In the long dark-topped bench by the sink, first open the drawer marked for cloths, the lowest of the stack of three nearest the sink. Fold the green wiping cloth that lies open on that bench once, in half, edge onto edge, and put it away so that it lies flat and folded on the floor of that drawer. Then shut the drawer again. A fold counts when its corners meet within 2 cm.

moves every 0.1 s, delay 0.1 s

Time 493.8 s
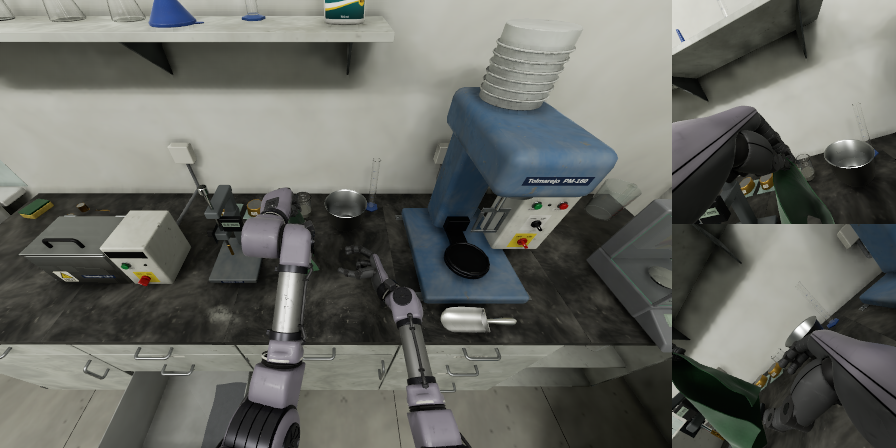C545 R509660369406512532532500595060t515509624i524584625m505584625r489540566l473538559e545644250 L474621381521583552521548415000t511452624i521450625m505446627r488457555l472460551e473627263 E500546

hold
hold
hold
hold
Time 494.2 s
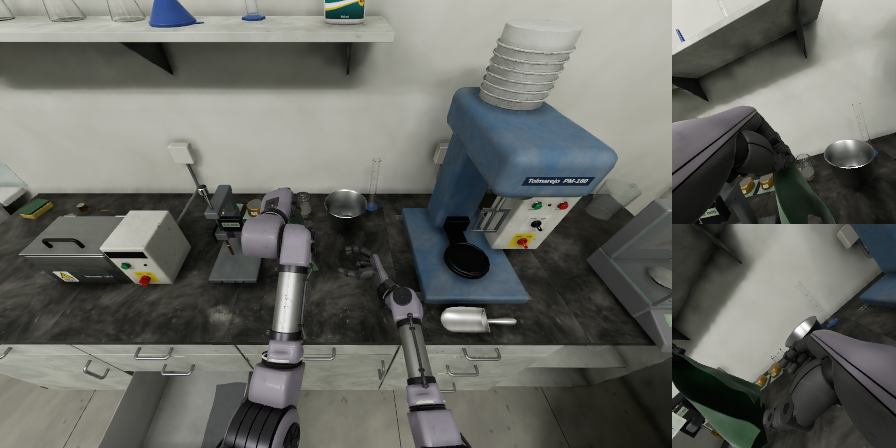C545 R509660369406512532532500595060t515509624i524584625m505584625r489540566l473538559e545644250 L474621381521583552521548415000t511452624i521450625m505446627r488457555l472460551e473627263 E500546

hold
hold
hold
hold
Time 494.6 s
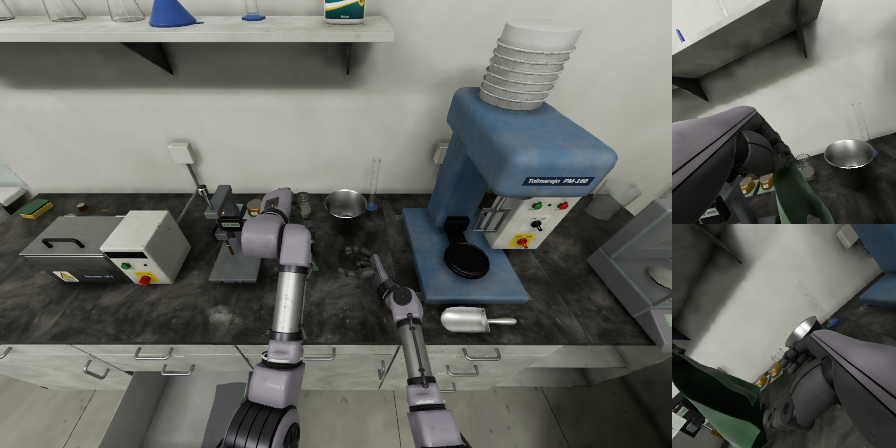C545 R509660369406512532532500595060t515509624i524584625m505584625r489540566l473538559e545644250 L474621381521583552521548415000t511452624i521450625m505446627r488457555l472460551e473627263 E500546

hold
hold
hold
R489499504500502500500t500504500i500496500m500497500
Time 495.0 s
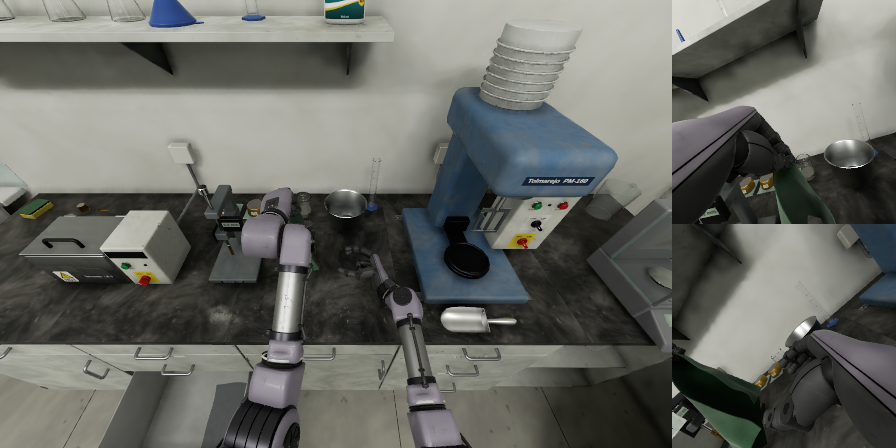C545 R509660369406512532532500595060t515509624i524584625m505584625r489540566l473538559e545644250 L474621381521583552521548415000t511452624i521450625m505446627r488457555l472460551e473627263 E500546

R479498509500504500500t500506500i499495500m500495500
R471496512500506501500i499495500m500495500
R472496512500506501500t500504500i500495500m500495500
R473498511500505501500t499500500i500500501m500499500
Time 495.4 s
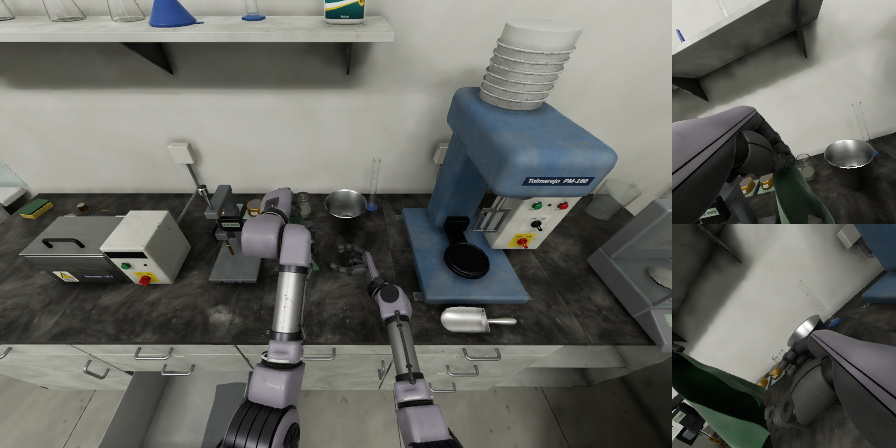C545 R503660372407512535535500594052t515513624i524580625m505581625r489540566l473538559e540642251 L474621381520583552521548415000t511452624i521450625m505446627r488457555l472460551e473627263 E500546

R475499510501505500500t500510499i500495500m500495499r500500499l500500499
R480500509t500501500i500499500m500499500r500499500l500500501
R484500508500502500500t500502500i500497500m500498500r500499500l500500501
R488501507500502500500t500498500i500501500r500500501
